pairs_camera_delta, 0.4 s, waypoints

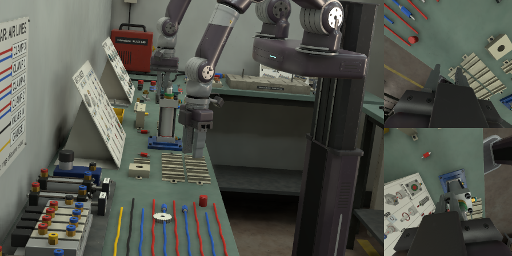R -103 -127 2101, -9 97 22, 100 9 -2, 12. L 2 63 1652, -9 97 23, -57 -24 78, 39. Base. Camera 543, 9 -97 -22

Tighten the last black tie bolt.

R: position x=-5 y=+0 z=+0 rotation rx=+4.3 ry=-42.0 rz=-9.7 grip=+15 | L: position x=+0 y=+0 z=+0
